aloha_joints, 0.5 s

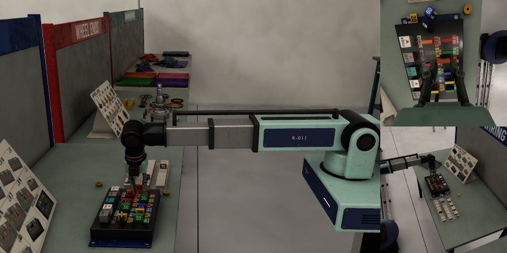R joints -2 89 114 114 -18 -90 95, 734 -48 967, -1 -30 -95, -100 5 0, 28. Torso joints 710. Base. Camera 556 1092 1578, 0 -95 -32, -100 -1 2
[-0.030, 1.547, 0.114, 0.114, -0.308, -1.571, 1.651, 0.29, 0.710, 0.000, 0.000, 0.000]

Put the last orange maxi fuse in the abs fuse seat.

[-0.096, 1.491, 0.108, 0.109, -0.429, -1.540, 1.697, 0.16, 0.710, 0.000, 0.000, 0.000]
